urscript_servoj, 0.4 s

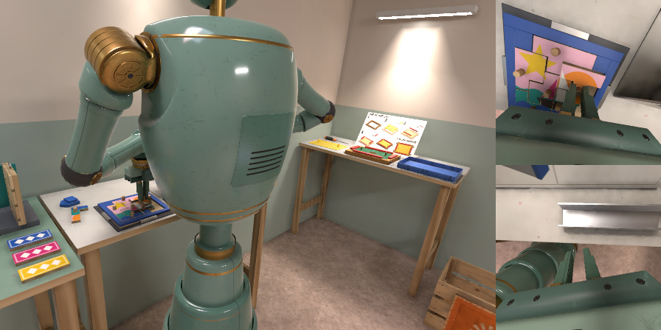R joints -23 68 -30 136 41 -73 67, 215 -296 71, 25 7 -97, 26 -97 0, 20. L joints 31 13 -59 92 70 -118 102, 360 50 39, 0 0 -100, 7 -100 -1, 11. Torso joints 450. Base. Camera -574 494 516, 65 -69 -32, -71 -70 8
servoj([-0.4011, 1.1842, -0.5176, 2.3800, 0.7177, -1.2662, 1.1617]) # right
rq_move(209) # right
servoj([0.5335, 0.2249, -1.0326, 1.6050, 1.2252, -2.0640, 1.7794]) # left
rq_move(231) # left
set_torso([0.450])
set_base([0.000, 0.000, 0.0000])

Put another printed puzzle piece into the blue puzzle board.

servoj([0.5302, 0.2258, -1.0345, 1.5984, 1.2150, -2.0507, 1.7693]) # left
rq_move(255) # left
